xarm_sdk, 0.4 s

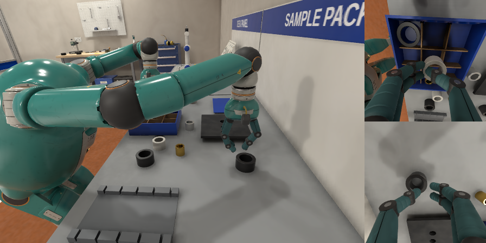R 641 -332 929, 0 0 -100, -96 26 0, 17, tips 0 -18 145, 12 17 147, -12 17 147. L 403 56 953, -7 -13 -99, 97 -26 -4, 0, tips 0 8 144, 12 -8 146, -12 -8 146. Base. Camera 412 -782 1247, 13 89 -43, 98 -17 -5
right.set_servo_cartesian([640.9, -332.4, 929.3, -179.8, 0.0, -105.3])
right.set_gripper_position(117)
right.move_thumb(0.0, -17.6, 145.2)
right.move_index(11.5, 16.9, 146.5)
right.move_middle(-11.5, 16.7, 146.9)
left.set_servo_cartesian([403.4, 56.2, 952.6, -178.0, 8.5, 75.3])
left.set_gripper_position(0)
left.move_thumb(0.0, 8.1, 144.4)
left.move_index(11.5, -7.9, 146.2)
left.move_middle(-11.5, -7.6, 146.1)
base.move(0.0, 0.0, 0.0)

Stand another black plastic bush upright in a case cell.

right.set_servo_cartesian([640.8, -332.4, 920.6, -179.9, 0.0, -105.3])
right.set_gripper_position(116)
right.move_thumb(0.0, -17.5, 145.2)
right.move_index(11.5, 17.3, 147.2)
right.move_middle(-11.5, 16.6, 147.0)
left.set_servo_cartesian([403.2, 56.2, 935.6, -177.2, 8.4, 75.4])
left.move_thumb(0.0, -14.9, 130.7)
left.move_index(11.5, 11.9, 135.5)
left.move_middle(-11.5, 11.3, 136.2)
base.move(-0.1, 0.1, 0.0)
